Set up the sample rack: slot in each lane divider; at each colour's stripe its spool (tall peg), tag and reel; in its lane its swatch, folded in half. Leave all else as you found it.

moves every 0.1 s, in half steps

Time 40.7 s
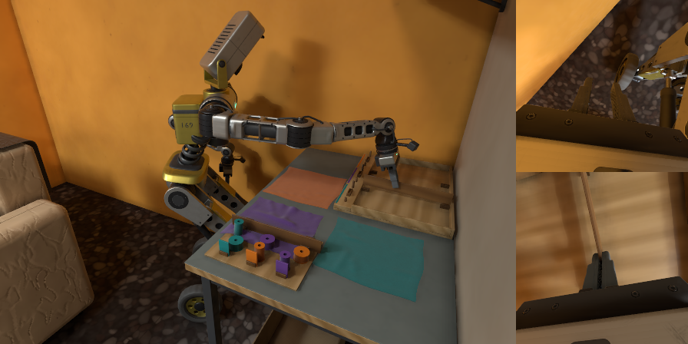C526 R620636490531594483452500412003e532584485 L456709636492599514511515402030e399618638

R498500498
R498500500
R498502500
R498504500
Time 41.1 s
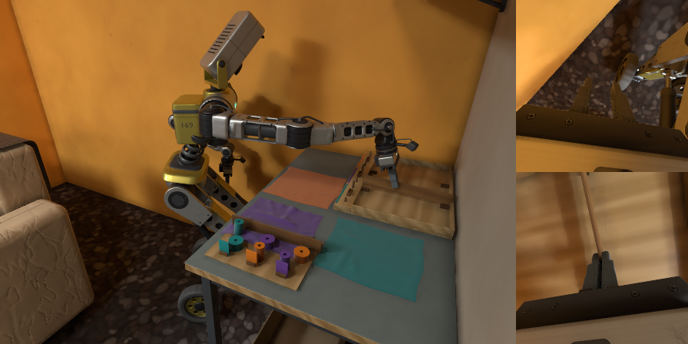C526 R619636490531594483452500412003e532584484 L456709636492599514511515402030e399618638

R500506500
R502506500
R502506502
R500506500
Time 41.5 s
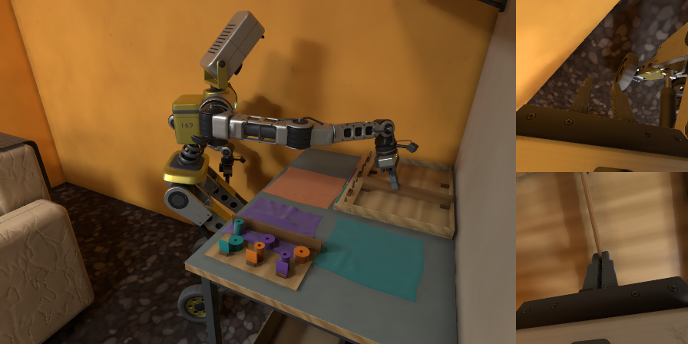C526 R620637490531593483452500412003e532585484 L456709636492599514511515402030e399618638

R500508500
R498510498
R500500500500500500500
R500498500502500502500
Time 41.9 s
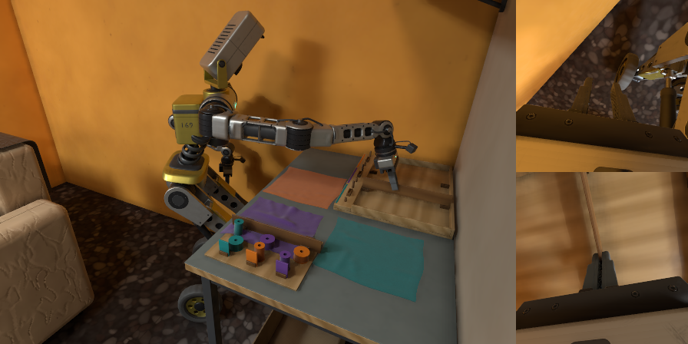C526 R620638490532593483452500412003e532585483 L456709636492599514511515402030e399618638

hold
hold
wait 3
R498500498
R496498496
